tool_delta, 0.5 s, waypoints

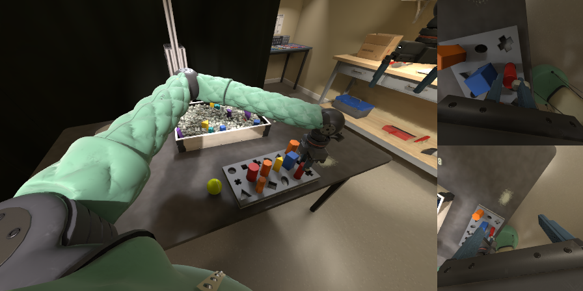R 591 189 495, 0 100 0, 91 0 -41, 110. L 351 470 391, 4 100 0, -8 1 -100, 28. Base. Head 24 42. Camera 588, 0 68 74, 100 1 0

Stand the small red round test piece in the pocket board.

R500500500500500500500 L500499506500500500514 B500500500
